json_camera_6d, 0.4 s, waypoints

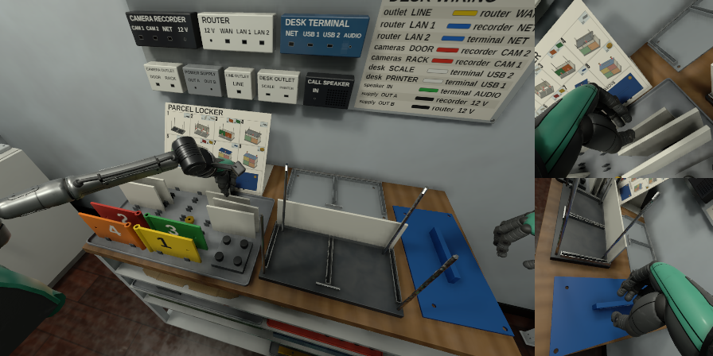R 504 159 447, 1 75 67, -70 -47 54, 25, tips 15 27 124, 21 67 126, 4 67 125, -12 67 122, -27 70 109. L -116 35 662, 1 74 67, -29 64 -71, 10, tips 15 -34 125, 21 -59 125, 4 -60 125, -12 -60 122, -27 -62 109. Base. Head 15 40. Camera 614, -1 -74 -67
{"right": {"position": [0.504, 0.159, 0.447], "rotation": [-0.712, 0.475, -0.518, -0.702, -0.469, 0.536], "gripper": 0.025, "thumb": [0.015, 0.027, 0.124], "index": [0.021, 0.067, 0.126], "middle": [0.004, 0.067, 0.125], "ring": [-0.012, 0.067, 0.122], "little": [-0.027, 0.070, 0.109]}, "left": {"position": [-0.116, 0.035, 0.662], "rotation": [0.956, 0.192, -0.223, -0.294, 0.640, -0.710], "gripper": 0.010, "thumb": [0.015, -0.034, 0.125], "index": [0.021, -0.059, 0.125], "middle": [0.004, -0.060, 0.125], "ring": [-0.012, -0.060, 0.122], "little": [-0.027, -0.062, 0.109]}, "base": [0.000, 0.000, 0.000], "head": [0.269, 0.698]}

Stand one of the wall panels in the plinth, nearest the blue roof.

{"right": {"position": [0.504, 0.159, 0.447], "rotation": [-0.712, 0.474, -0.518, -0.702, -0.469, 0.536], "gripper": 0.024, "thumb": [0.015, 0.027, 0.124], "index": [0.021, 0.067, 0.126], "middle": [0.004, 0.067, 0.126], "ring": [-0.012, 0.067, 0.122], "little": [-0.027, 0.070, 0.109]}, "left": {"position": [-0.116, 0.044, 0.670], "rotation": [0.958, 0.181, -0.222, -0.286, 0.643, -0.710], "gripper": 0.010, "thumb": [0.015, -0.034, 0.125], "index": [0.021, -0.059, 0.125], "middle": [0.004, -0.060, 0.125], "ring": [-0.012, -0.061, 0.122], "little": [-0.027, -0.063, 0.109]}, "base": [0.000, 0.000, 0.000], "head": [0.268, 0.698]}
